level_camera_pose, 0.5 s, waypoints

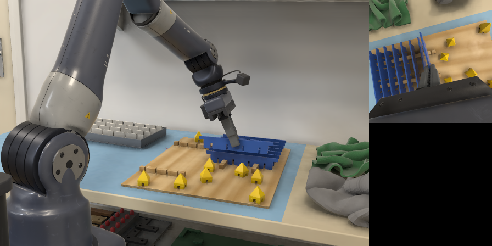R 131 295 1048, 40 91 -11, -27 0 -96, 3. Base. Camera 1171, 0 23 97, 100 -2 0
R533574512540591489473500404003 B500500500

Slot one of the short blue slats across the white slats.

R509573537540591512531499405000
